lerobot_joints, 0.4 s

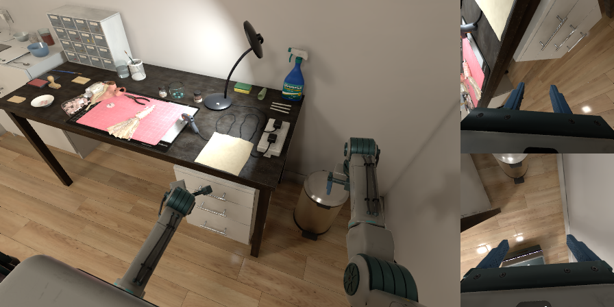R joints 42 -9 52 -16 -95 13, 714 -168 826, -1 -16 -99, -14 -98 16, 110. L joints -2 9 98 -17 -65 -46, 547 381 772, 52 39 -76, -59 -47 -65, 47. Torso joints 817. Head 21 46. Camera 129 30 1529, 65 25 -72, 36 -93 0
{"right_j1.pos": 41.8, "right_j2.pos": -9.3, "right_j3.pos": 51.8, "right_j4.pos": -16.0, "right_j5.pos": -95.2, "right_j6.pos": 13.1, "right_grip.pos": 100, "left_j1.pos": -1.9, "left_j2.pos": 9.1, "left_j3.pos": 98.4, "left_j4.pos": -17.4, "left_j5.pos": -64.7, "left_j6.pos": -46.0, "left_grip.pos": 43, "t1.pos": 817.3, "pan.pos": 21.0, "tilt.pos": 46.1}

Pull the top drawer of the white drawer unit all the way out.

{"right_j1.pos": 41.8, "right_j2.pos": -9.3, "right_j3.pos": 51.8, "right_j4.pos": -16.0, "right_j5.pos": -95.2, "right_j6.pos": 13.1, "right_grip.pos": 100, "left_j1.pos": 0.1, "left_j2.pos": 3.7, "left_j3.pos": 88.3, "left_j4.pos": -27.6, "left_j5.pos": -45.2, "left_j6.pos": -55.1, "left_grip.pos": 34, "t1.pos": 817.3, "pan.pos": 21.0, "tilt.pos": 46.1}
